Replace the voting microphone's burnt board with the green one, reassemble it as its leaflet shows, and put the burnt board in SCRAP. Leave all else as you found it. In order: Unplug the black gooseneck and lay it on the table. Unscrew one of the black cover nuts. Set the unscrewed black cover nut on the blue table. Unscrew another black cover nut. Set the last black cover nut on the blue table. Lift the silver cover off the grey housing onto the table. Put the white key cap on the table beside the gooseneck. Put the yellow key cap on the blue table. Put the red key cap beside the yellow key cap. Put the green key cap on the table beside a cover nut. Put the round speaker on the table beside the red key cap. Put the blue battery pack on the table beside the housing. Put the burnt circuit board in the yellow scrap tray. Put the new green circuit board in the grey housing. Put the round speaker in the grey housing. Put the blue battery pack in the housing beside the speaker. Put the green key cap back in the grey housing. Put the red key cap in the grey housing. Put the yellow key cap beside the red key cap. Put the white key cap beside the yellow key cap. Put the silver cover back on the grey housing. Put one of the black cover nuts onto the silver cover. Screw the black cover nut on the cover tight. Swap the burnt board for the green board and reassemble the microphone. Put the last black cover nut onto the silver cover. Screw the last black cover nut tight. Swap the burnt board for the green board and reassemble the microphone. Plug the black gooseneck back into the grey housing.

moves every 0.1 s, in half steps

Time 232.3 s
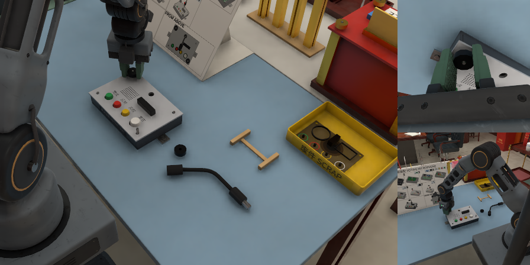C549 R469685460500600500597500476025e451575404

R497498497500608500500
R497498497500610500500
R497498497500608500500
R497498497500610500500
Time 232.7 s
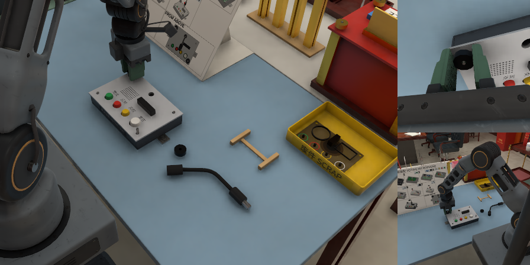C549 R469685460500600500548500412025e451575404

R497498497500610500500
R496498499500608500500
R496498499500608500500
R496498499500608500500
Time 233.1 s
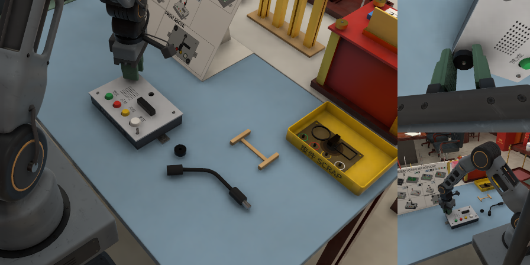C549 R469685459500600500467500405025e451575404

R496498499502608501500
R496498499502608501500
R496498500500610500500
R497498501500602500500
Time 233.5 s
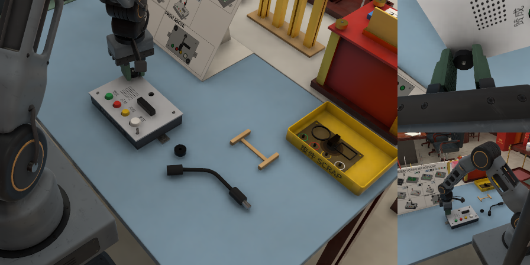C549 R469685459500600499408500460025e451575404

R497498501500564500500
hold
hold
hold
R497498501502500501514
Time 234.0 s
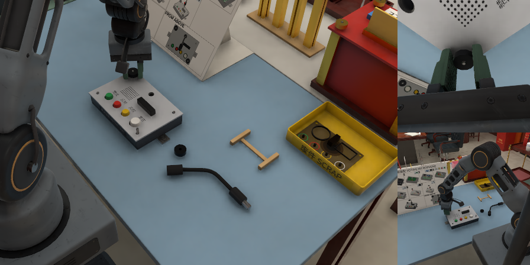C549 R469685459500600499401500488025e451575404

R497498501502500501511
R497498501500498500500
hold
hold
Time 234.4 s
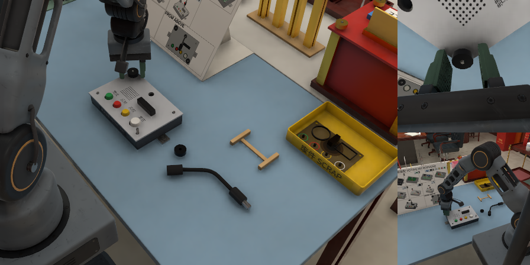C549 R468685459500600500401500488036e451574404

hold
R500500500500476500500
R500500500500432500500
R500500500500400500500
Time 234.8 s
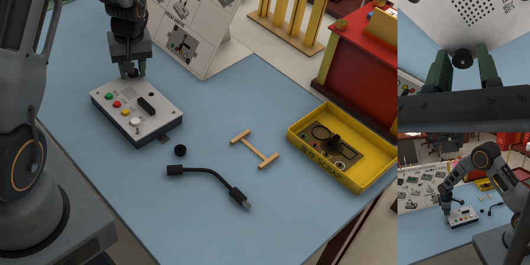C549 R468685459500600500407500464036e451574404

R501500498500392500500
R501500498500392500500
R500498500500392500500
R500498500500390500500
